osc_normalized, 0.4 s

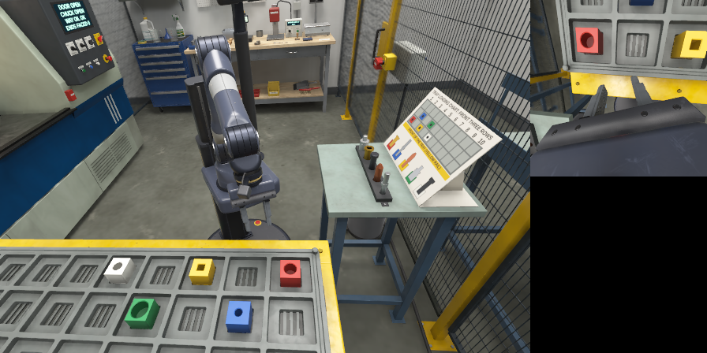R 501 -75 166, 25 -3 -97, -19 -98 -2, 46. Base. Camera 945 -230 678, -73 31 -61, 44 89 -8

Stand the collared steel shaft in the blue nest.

[-0.031, 0.606, -0.012, 0.007, -0.039, 0.297, 0.17, 0.000, 0.000, 0.000]
